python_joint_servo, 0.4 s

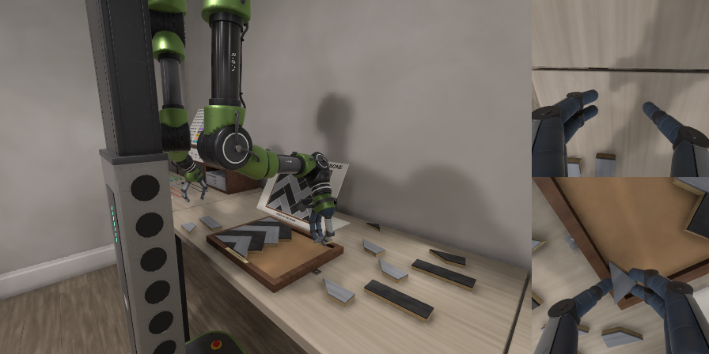R joints -2 -12 94 -35 -97 -66, 351 -269 866, 2 3 -100, 36 93 3, 20, tips 0 -18 145, 12 19 146, -12 20 146. L joints 70 -19 98 39 -72 96, 227 445 860, -3 0 -100, 100 -6 -3, 59, tips 0 39 146, 12 -38 146, -12 -38 146. Torso joints 811. Base. Camera -252 -744 1235, 61 77 -21, 78 -62 -1
right.servo_j([-0.038, -0.210, 1.636, -0.612, -1.693, -1.159])
right.gripper.move(0.020)
right.move_thumb(0.000, -0.018, 0.145)
right.move_index(0.012, 0.019, 0.146)
right.move_middle(-0.012, 0.020, 0.146)
left.servo_j([1.224, -0.331, 1.717, 0.676, -1.252, 1.683])
left.gripper.move(0.059)
left.move_thumb(0.000, 0.039, 0.146)
left.move_index(0.012, -0.038, 0.146)
left.move_middle(-0.012, -0.038, 0.146)
torso.move(0.811)
base.move(0.000, 0.000, 0.000)

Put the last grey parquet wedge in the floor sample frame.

right.servo_j([-0.119, -0.227, 1.652, -0.652, -1.554, -1.345])
right.gripper.move(0.005)
right.move_thumb(0.000, -0.011, 0.143)
right.move_index(0.012, 0.013, 0.144)
right.move_middle(-0.012, 0.014, 0.144)
left.gripper.move(0.060)
